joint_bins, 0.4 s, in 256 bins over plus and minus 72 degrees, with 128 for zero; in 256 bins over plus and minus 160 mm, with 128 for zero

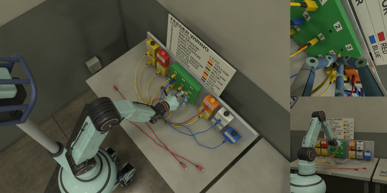R joints 20 21 123 -12 -41 69, 591 -184 199, 91 -19 -37, 0 -88 47, 5, tips 0 -13 145, 3 2 141, -10 10 145. Torso joints 280. Base. Camera 96 -373 1343, 28 28 -92, 63 -78 -5

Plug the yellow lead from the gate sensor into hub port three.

126 131 125 137 124 123 0 128 128 128 128 128 128 128 128 128 128 128 128 128
